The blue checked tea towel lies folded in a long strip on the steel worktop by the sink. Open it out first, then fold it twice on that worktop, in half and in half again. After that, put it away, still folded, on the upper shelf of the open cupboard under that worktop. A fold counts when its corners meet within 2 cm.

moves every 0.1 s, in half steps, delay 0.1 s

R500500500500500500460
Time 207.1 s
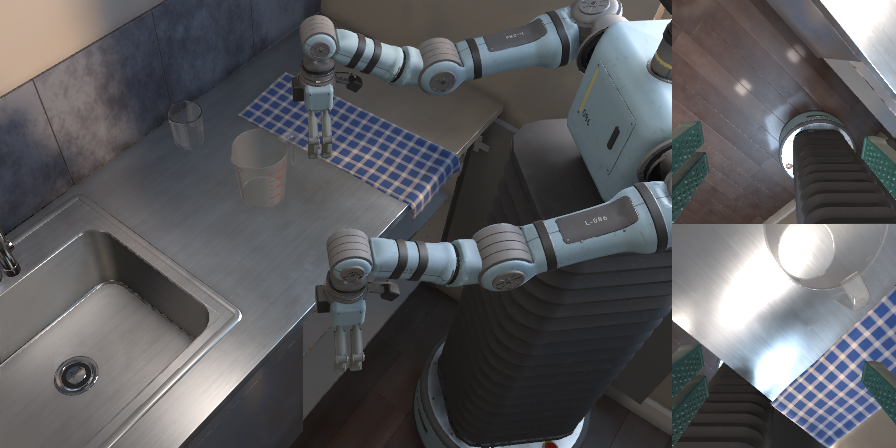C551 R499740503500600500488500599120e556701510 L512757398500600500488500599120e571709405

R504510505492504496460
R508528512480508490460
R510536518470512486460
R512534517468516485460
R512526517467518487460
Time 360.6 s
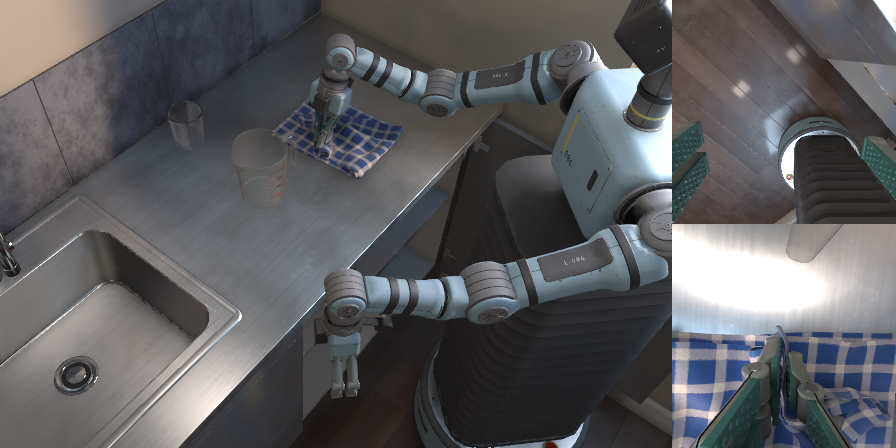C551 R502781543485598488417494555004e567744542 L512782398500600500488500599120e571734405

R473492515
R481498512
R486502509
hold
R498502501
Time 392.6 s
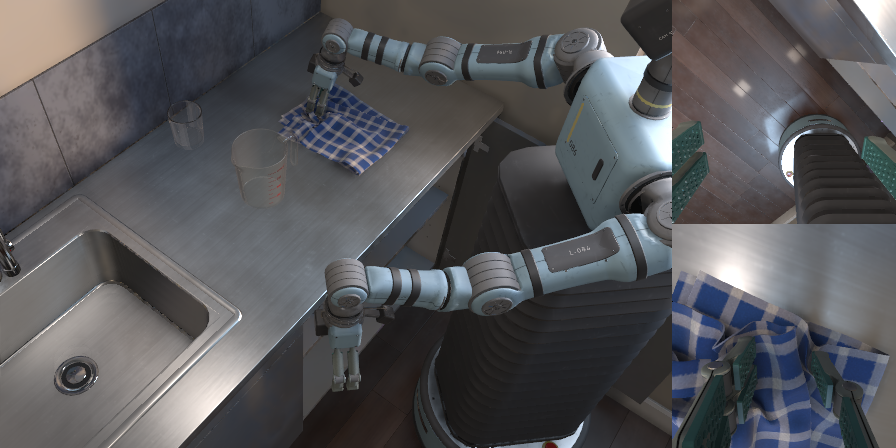C551 R501787582484597518535488593047e567730550 L512775398500600500488500599120e571727405

hold
hold
hold
R500498500
R500488500e498488501 L500490500e500490500
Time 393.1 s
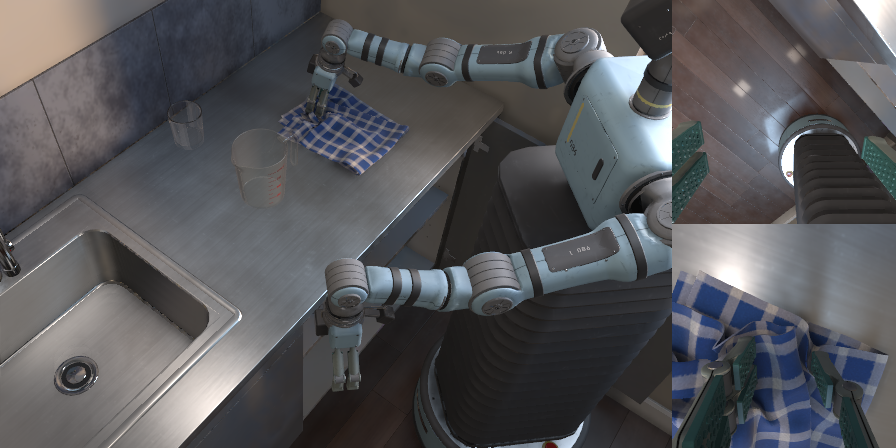C551 R501787581484597518535488593047e567730550 L512775398500600500488500599120e571727405

R503474501e498472501 L500472500e500474500
R503456501e500456500 L500454500e500456500
R502446499500500500503e500450500 L502446499e500450500
R502444499500500500503e500452500 L502446499e500452500
R502452499e500456500 L502452499e500456500
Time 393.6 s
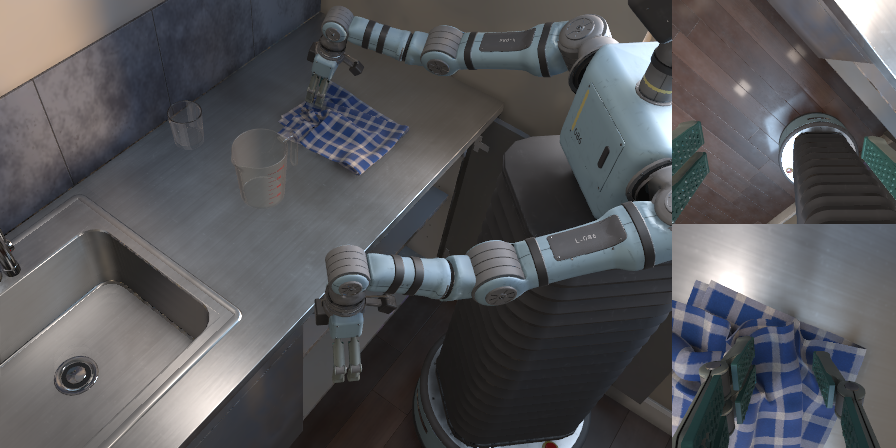C551 R501777582484597518535488593050e567723550 L512765398500600500488500599120e571720405

R500460500e499456498 L500460500e500456500
R499472498e499456496 L500472500e502460499
L500486500
hold
hold
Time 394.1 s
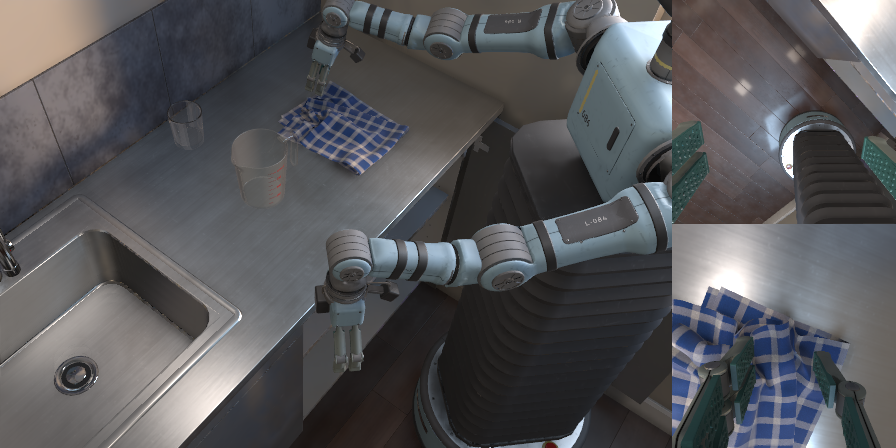C551 R501769581484597518535488593050e567712550 L512758398500600500488500599120e571709405

hold
hold
R522498491494490494497
R543498478488478487500
R552498473485470486500
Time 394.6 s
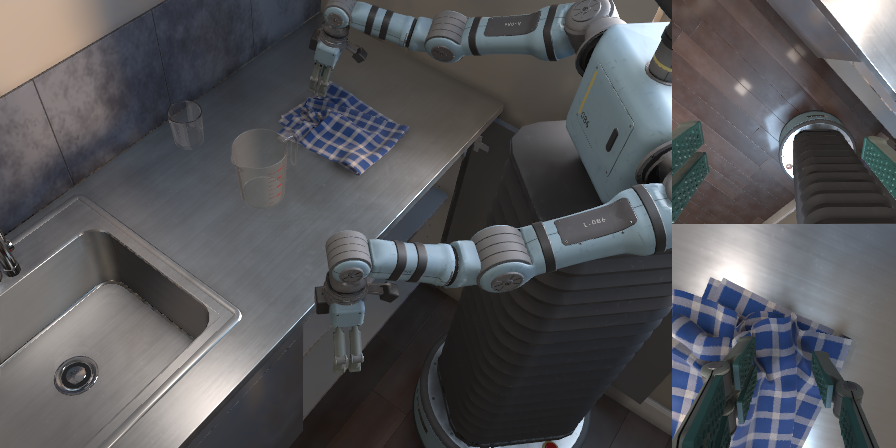C551 R504769580486598515530489595047e568714551 L512758398500600500488500599120e571710405

R552500473488468487500
R552500473489468487500
R550500474490466488500
R548500472490464488500
R546500473493464490500 L500500500
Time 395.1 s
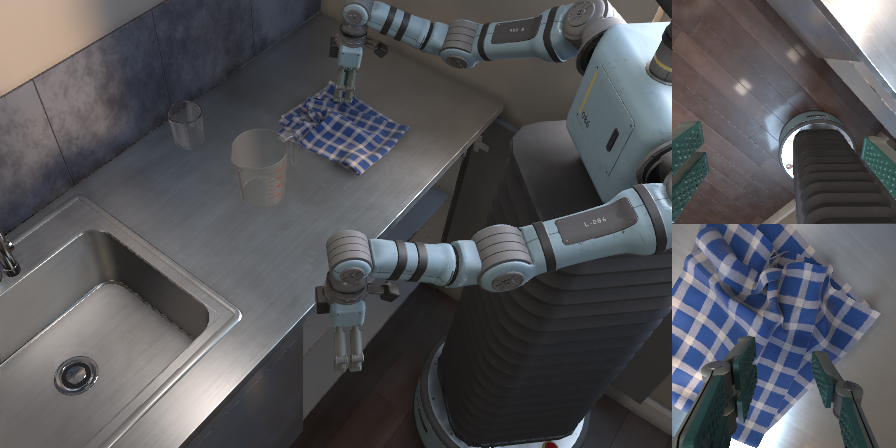C551 R517769573493600504500496600047e577723557 L512758398500600500488500599120e571710405

R547500475495464491500
R545500477495466491500
R543498478496466493500
R543498476496464493500
R543502476496464493500
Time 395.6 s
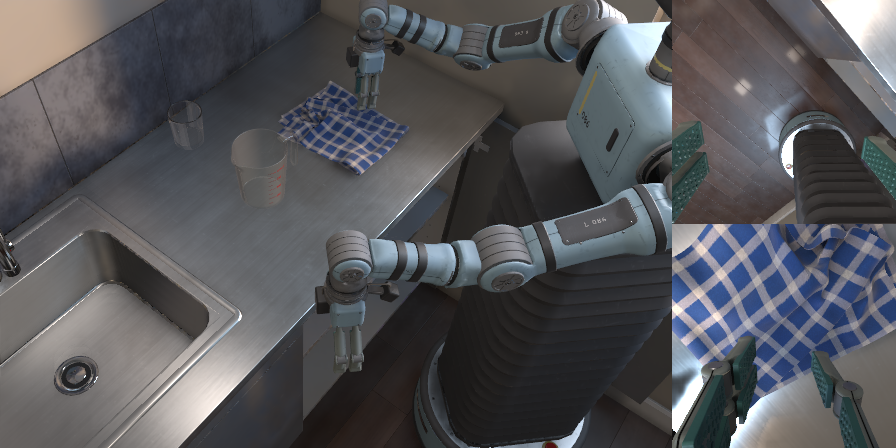C551 R528769567498600500469499595047e586728561 L512758398500600500488500599120e571710405

R543506476498464494500
R542512474499464496500
R542520474499464496500
R545528477499464496500
R546534479499464496500
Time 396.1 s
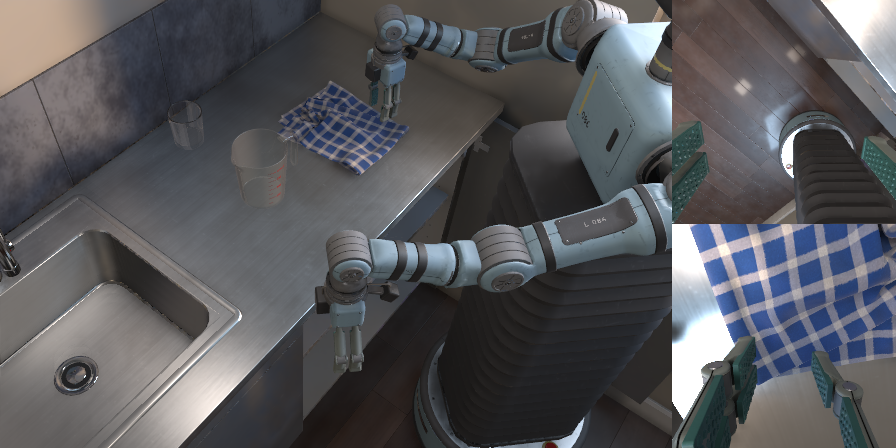C551 R539772561501600500440500580047e595732564 L512758398500600500488500599120e571710405

R547542477497464499500
R543546476498466501500
R526530483498478501500
hold
hold
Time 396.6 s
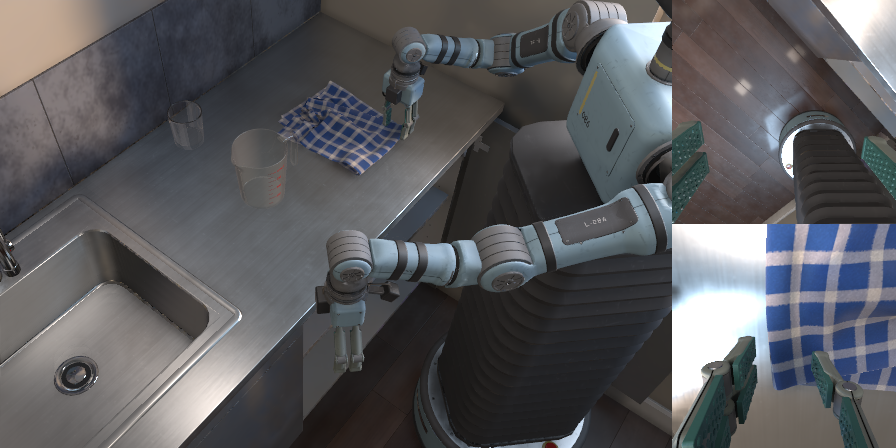C551 R549781556500600501422500562047e606736566 L512758398500600500488500599120e571710405

hold
R500502500501500502495
R502506499
R502510499501500502500
R502512499503500503500
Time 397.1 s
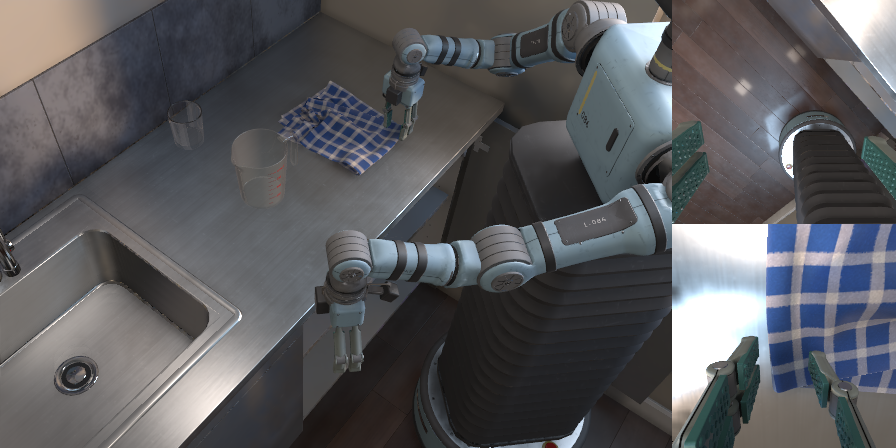C551 R548782556499600501422499562042e607736566 L512758398500600500488500599120e571710405

R502510499
R501510497501498504500
R501512497501498504500
R504512499
R504510499503500503500
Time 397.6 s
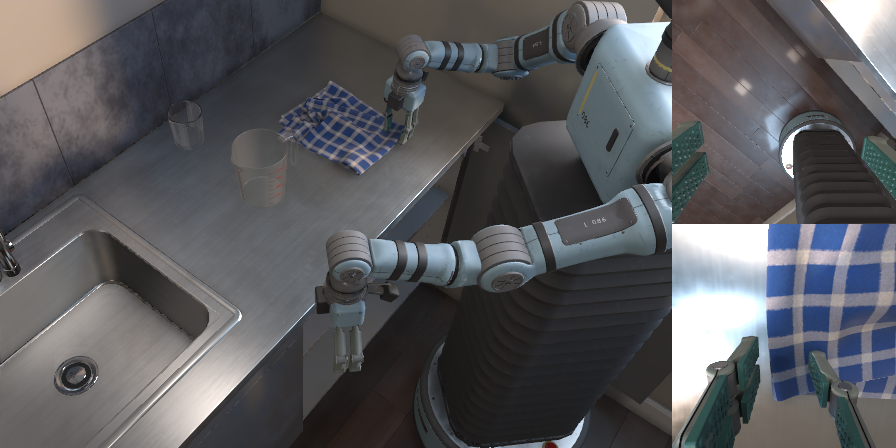C551 R549785555497600502421496561042e609737565 L512758398500600500488500599120e571710405

R502510499
R501510497503498503500
R501510497
R500508500
R500508500
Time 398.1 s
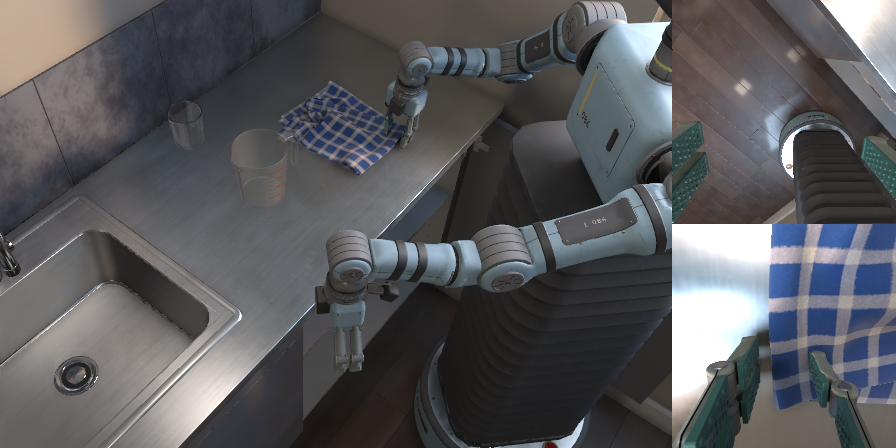C551 R549788555495600504421493560042e611739564 L512758398500600500488500599120e571710405

R500508500
R502508499
R500500500
hold
hold
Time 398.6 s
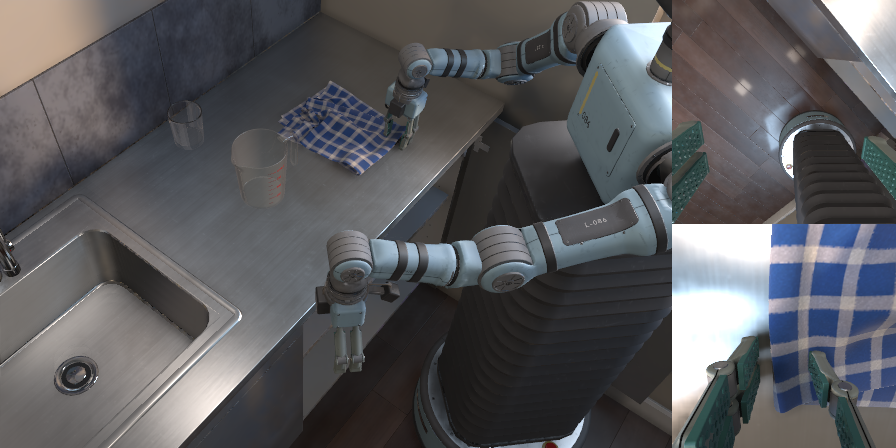C551 R549789555494600504421493560042e611740563 L512758398500600500488500599120e571710405

hold
hold
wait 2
R500502500500500500496
R499502503501500502500
R495502506501500504488
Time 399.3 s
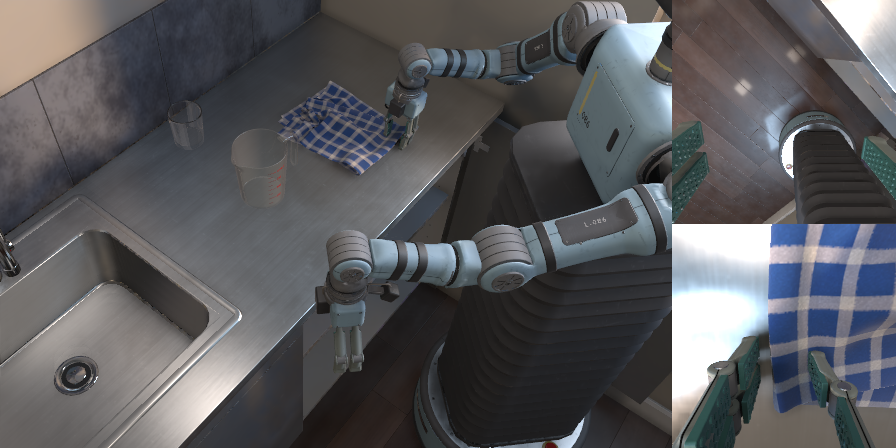C551 R549789555494600504421493560038e611740563 L512758398500600500488500599120e571710405

R492502507504500505500
R492502507504500505491
R492502507504500507500
R494502506504500507490
R491502505504500505490
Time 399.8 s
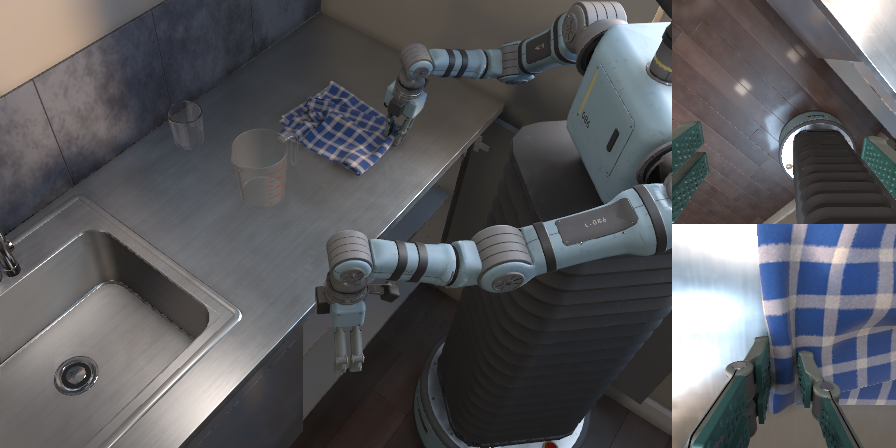C551 R548789557490599507421487560019e612739564 L512758398500600500488500599120e571710405

R491502505501500502493
R492502507500500500500
R494500506500500500494
R495500504500500500495
R497500503500500500495
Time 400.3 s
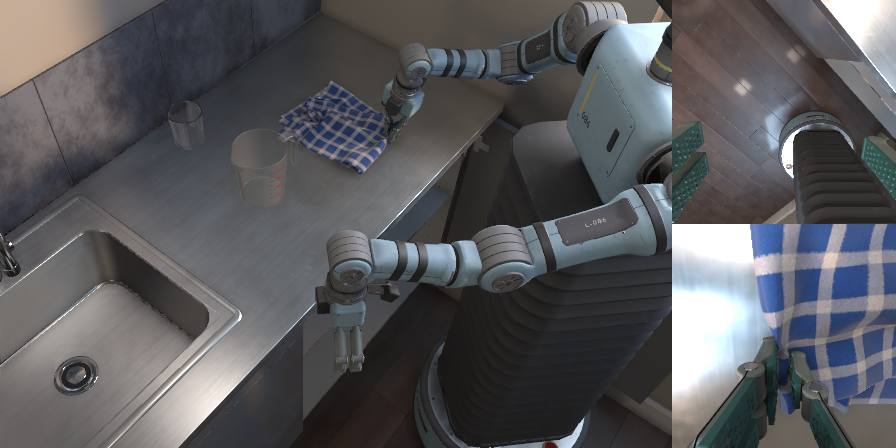C551 R546789558489599508421486560008e611739563 L512758398500600500488500599120e571710405

hold
hold
R500504500
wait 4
R504502499499500498500
R522498495496502489500
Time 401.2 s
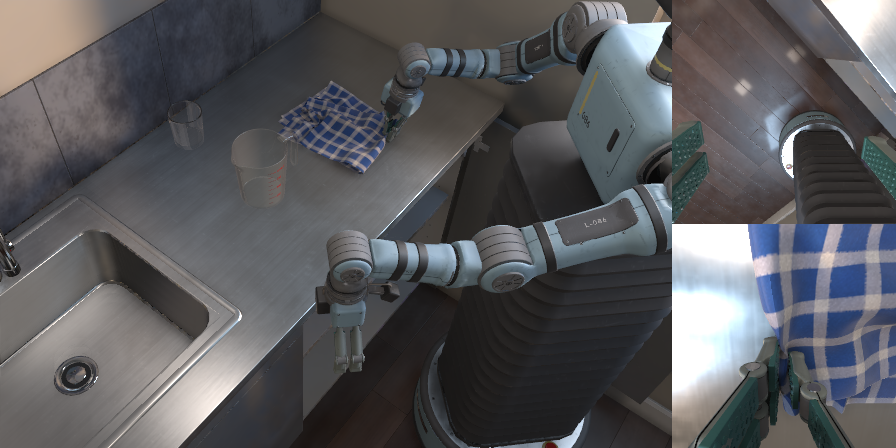C551 R545789558488599508421486560006e611739563 L512758398500600500488500599120e571710405

R541494489491504480500
R552494486493504477500
R556498484496502480500
R558500484499500484500
R561500481500500487500
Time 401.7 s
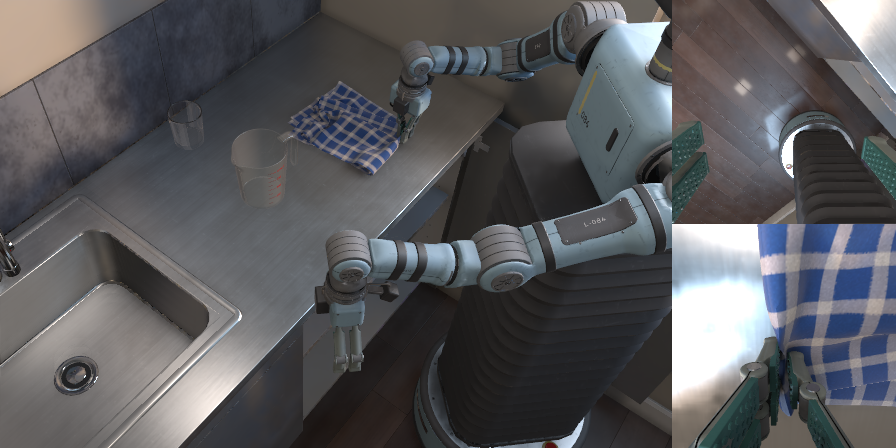C551 R555788555501600505422498562006e612739565 L512758398500600500488500599120e571710405

R559500481501500489500
R557500482501500491500
R551502484502498493500
R546502486500498494500
R534500489500500494500
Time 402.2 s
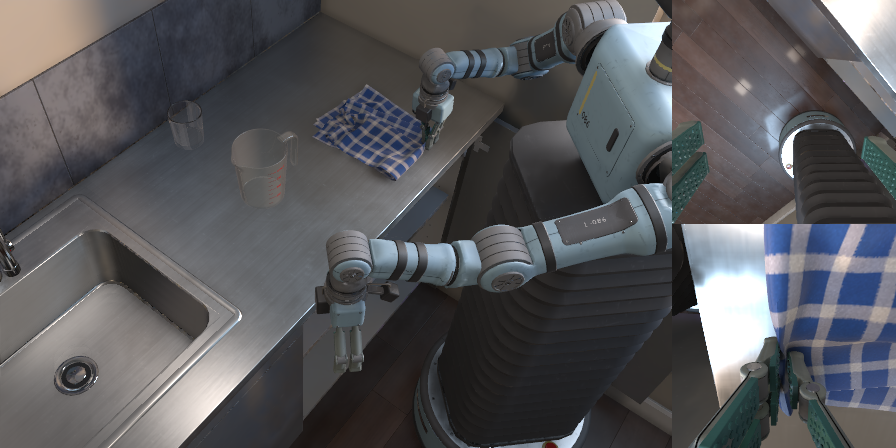C551 R569788550508599507421502562006e621738567 L512758398500600500488500599120e571710405

R525500494
R515500495
R508500498499500498510
R502502499499500498506
hold
